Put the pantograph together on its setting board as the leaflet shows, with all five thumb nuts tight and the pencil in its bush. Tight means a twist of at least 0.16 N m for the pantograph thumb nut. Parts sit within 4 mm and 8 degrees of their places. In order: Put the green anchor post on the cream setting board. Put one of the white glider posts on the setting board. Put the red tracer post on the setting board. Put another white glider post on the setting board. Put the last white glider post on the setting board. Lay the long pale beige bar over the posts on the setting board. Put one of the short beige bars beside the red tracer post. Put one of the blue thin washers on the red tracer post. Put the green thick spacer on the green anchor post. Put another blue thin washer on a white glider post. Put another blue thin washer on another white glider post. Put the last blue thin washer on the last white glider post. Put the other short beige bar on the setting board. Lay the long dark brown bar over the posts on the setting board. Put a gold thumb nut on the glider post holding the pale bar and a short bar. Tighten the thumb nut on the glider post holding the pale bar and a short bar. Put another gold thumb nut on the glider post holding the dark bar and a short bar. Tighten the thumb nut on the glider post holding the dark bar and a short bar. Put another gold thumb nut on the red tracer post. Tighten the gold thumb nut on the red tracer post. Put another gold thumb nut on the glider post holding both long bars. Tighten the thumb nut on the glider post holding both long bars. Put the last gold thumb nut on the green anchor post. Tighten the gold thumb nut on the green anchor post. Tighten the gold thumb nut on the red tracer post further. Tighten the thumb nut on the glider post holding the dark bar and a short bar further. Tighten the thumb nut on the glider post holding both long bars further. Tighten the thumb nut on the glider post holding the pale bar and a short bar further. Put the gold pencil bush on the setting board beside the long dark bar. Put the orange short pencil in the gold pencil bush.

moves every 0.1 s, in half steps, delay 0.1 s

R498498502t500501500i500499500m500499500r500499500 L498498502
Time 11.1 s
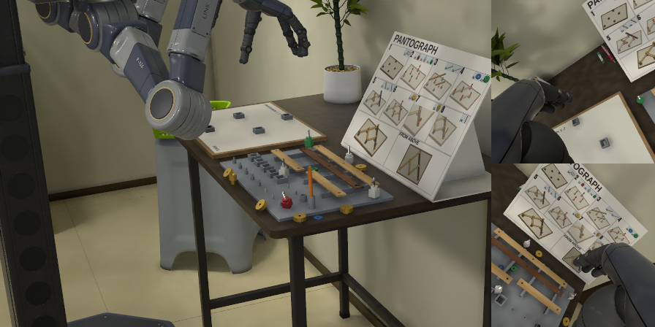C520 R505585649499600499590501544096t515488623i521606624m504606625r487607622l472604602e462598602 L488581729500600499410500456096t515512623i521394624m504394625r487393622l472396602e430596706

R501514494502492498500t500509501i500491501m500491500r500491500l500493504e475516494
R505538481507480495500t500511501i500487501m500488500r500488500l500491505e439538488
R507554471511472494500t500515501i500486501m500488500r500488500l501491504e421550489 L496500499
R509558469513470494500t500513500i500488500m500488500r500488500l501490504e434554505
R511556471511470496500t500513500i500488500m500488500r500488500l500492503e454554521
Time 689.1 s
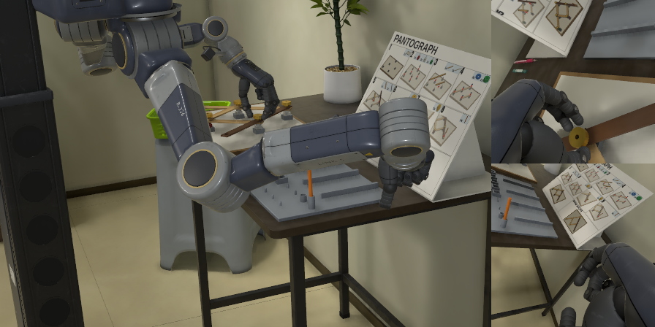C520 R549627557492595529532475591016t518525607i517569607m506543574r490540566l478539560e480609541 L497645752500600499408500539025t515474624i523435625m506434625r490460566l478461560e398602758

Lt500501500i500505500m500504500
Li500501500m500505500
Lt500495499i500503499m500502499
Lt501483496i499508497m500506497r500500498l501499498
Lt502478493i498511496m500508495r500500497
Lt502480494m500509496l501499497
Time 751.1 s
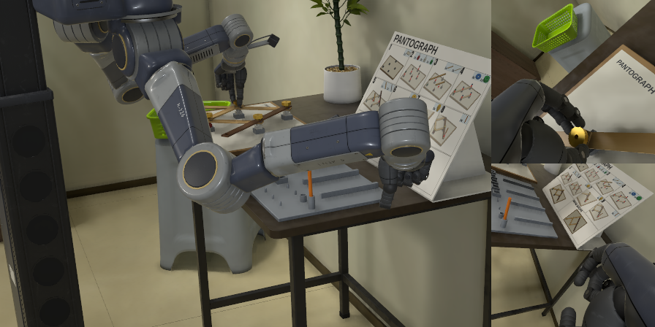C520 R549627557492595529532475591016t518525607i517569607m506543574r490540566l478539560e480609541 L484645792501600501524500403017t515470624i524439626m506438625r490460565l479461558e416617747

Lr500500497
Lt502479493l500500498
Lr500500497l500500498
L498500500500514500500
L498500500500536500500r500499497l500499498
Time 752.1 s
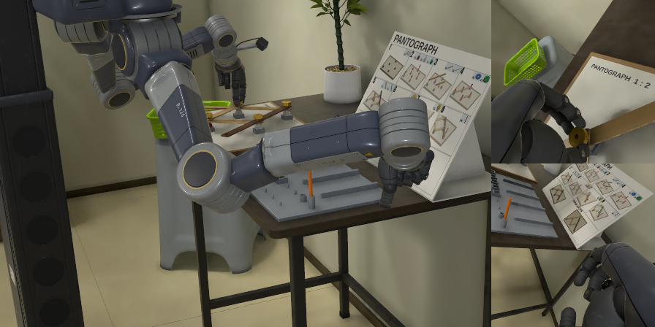C520 R549627557492595529532475591016t518525607i517569607m506543574r490540566l478539560e480609541 L485645791501600500483500402016t516470624i524439626m506438625r490459558l479459552e406619746

L498498500500552498500t502471489i497516494m500513494r499499499
L496498499500552498500r499498499e463494501
L496498499500554500500t502471488
L498498502500554500500
L498498502498552500500
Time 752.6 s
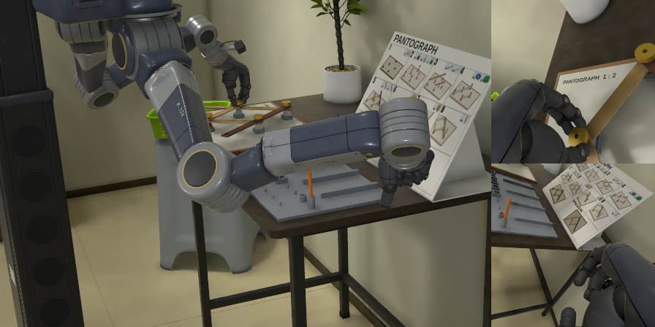C520 R549627557492595529532475591016t518525607i517569607m506543574r490540566l478539560e480609541 L485645791500600500437500422016t516470624i525440626m506439625r490457556l478458551e396618746

L498498502500552500500
L498498502500552498500
L498498500500554498500
L498498500500554500500
L498498500500552500500e506474521
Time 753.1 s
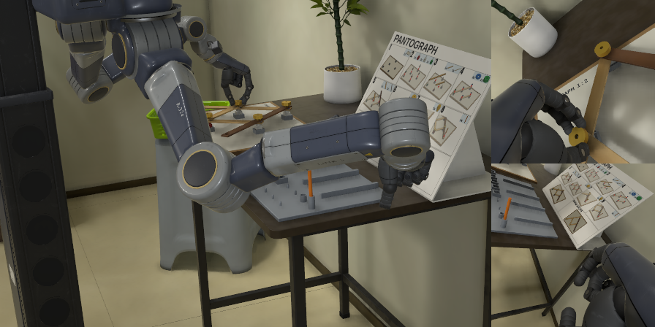C520 R549627557492595529532475591016t518525607i517569607m506543574r490540566l478539560e480609541 L485645790501600499408500462015t516470624i525440626m506438625r490457556l478458551e393615748

L498498502500552500500
L498498502500554500500
L498498500500554500500
L498500500500554500500
L498498500500554500500
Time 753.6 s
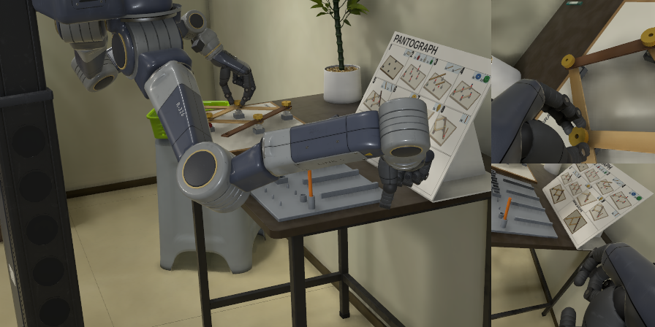C520 R549627557492595529532475591016t518525607i517569607m506543574r490540566l478539560e480609541 L484645790500600499401500511015t516470624i525440626m506438625r490457556l478458551e397609754

L498498500500552500500
L500500500500552500500
L498500500500554500500
L498498500500554500500t500472489
L498498500500540500500
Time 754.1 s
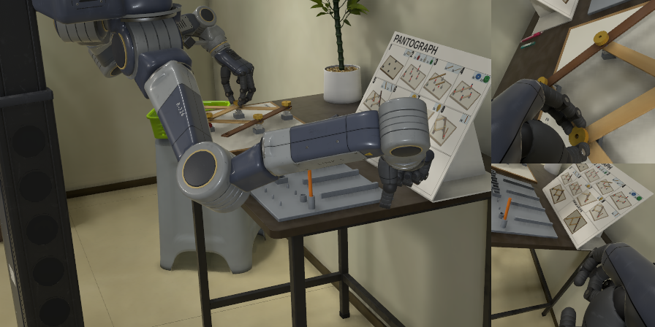C520 R549627557492595529532475591016t518525607i517569607m506543574r490540566l478539560e480609541 L483645789500600499418501557015t517470624i525440626m506439625r490457556l478458551e408601759

hold
hold
Lt500474490
Lt500487496i498508497m500506497
Lt500501500i500499500m500500501
